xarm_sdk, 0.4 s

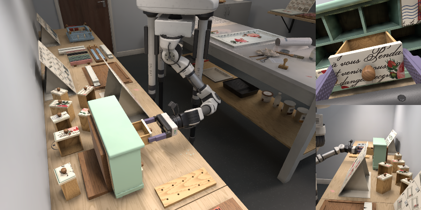R 752 -6 135, 62 -78 -2, -78 -62 1, 100. Base. Camera 1406 208 718, -81 -20 -55, -24 97 0
arm.set_servo_cartesian([752.5, -5.5, 134.7, 159.4, -88.6, -30.8])
arm.set_gripper_position(776)
base.move(0.0, 0.0, 0.0)

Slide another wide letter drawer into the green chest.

arm.set_servo_cartesian([752.0, -8.8, 131.4, 66.1, -89.3, 63.4])
arm.set_gripper_position(699)
